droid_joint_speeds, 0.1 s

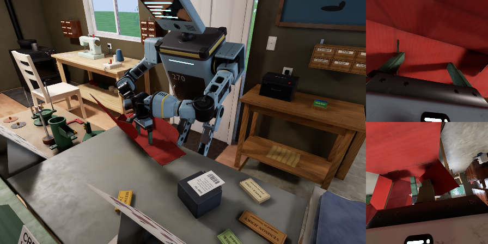R joints 28 55 -27 130 78 -49 -35, 366 -142 856, 22 78 -58, -96 28 1, 0. L joints 91 10 -83 87 66 -92 62, 467 -12 815, 1 0 -100, -24 -97 0, 109. Torso joints 424. Base. Camera 1112 695 1424, -72 -50 -48, -58 81 2

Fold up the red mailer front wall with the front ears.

[0.02, -0.02, -0.02, 0.00, -0.02, -0.01, 0.02, 1.00, 0.00, 0.00, 0.00, 0.00, 0.00, 0.00, 0.00, 0.00, 0.000, 0.000, 0.000, 0.00]
